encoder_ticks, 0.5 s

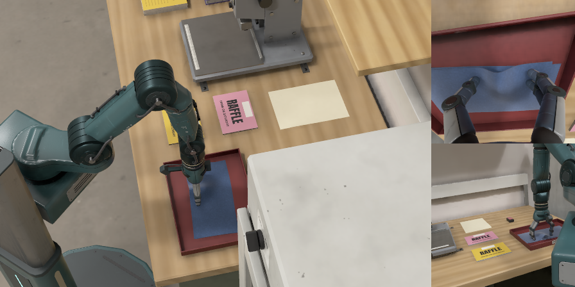R joints 64 -18 40 132 2 8 -89, 288 -300 899, 0 1 -100, 76 65 1, 74, tips 0 -45 122, 10 44 123, -10 44 123. Torso joints 768. Camera -536 -986 2556, 48 35 -81, 55 -84 -4
2777,1847,2500,3552,2071,2144,1032,74,0,-45,122,10,44,123,-10,44,123,768

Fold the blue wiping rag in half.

2776,1848,2503,3551,2070,2142,1033,102,0,-59,120,10,53,122,-10,59,123,768
